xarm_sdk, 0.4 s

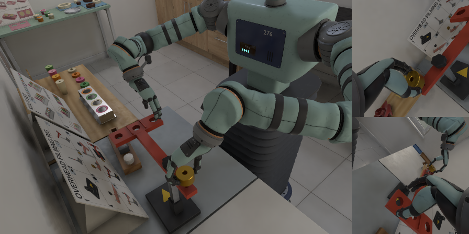R 486 -101 270, 0 0 -100, 13 99 0, 60, tips 13 3 105, 21 76 105, 6 76 105. L 581 168 285, 0 0 -100, -96 26 0, 36, tips 13 -16 104, 20 -65 106, 5 -64 105. Base. Camera 796 450 761, -45 -62 -64, -76 65 -9
right.set_servo_cartesian([485.9, -101.3, 270.3, 179.8, 0.0, 172.6])
right.set_gripper_position(635)
right.move_thumb(13.0, 3.0, 104.7)
right.move_index(20.5, 75.7, 105.2)
right.move_middle(5.7, 76.0, 105.2)
left.set_servo_cartesian([580.6, 168.4, 285.5, 179.8, 0.1, -105.3])
left.set_gripper_position(384)
left.move_thumb(13.4, -15.5, 104.2)
left.move_index(19.9, -65.1, 105.6)
left.move_middle(5.3, -64.0, 105.0)
base.move(0.0, 0.0, 0.0)

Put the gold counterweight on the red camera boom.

right.set_servo_cartesian([485.7, -101.5, 270.4, 179.8, 0.0, 172.6])
right.move_thumb(12.8, 3.1, 104.6)
right.move_index(20.5, 75.5, 105.3)
right.move_middle(5.8, 75.8, 105.2)
left.set_servo_cartesian([580.5, 167.5, 278.3, 179.9, 0.1, -105.3])
left.set_gripper_position(228)
left.move_thumb(13.9, -31.8, 101.4)
left.move_index(19.0, -56.8, 104.2)
left.move_middle(5.3, -57.2, 103.1)
base.move(0.1, 0.2, 0.0)
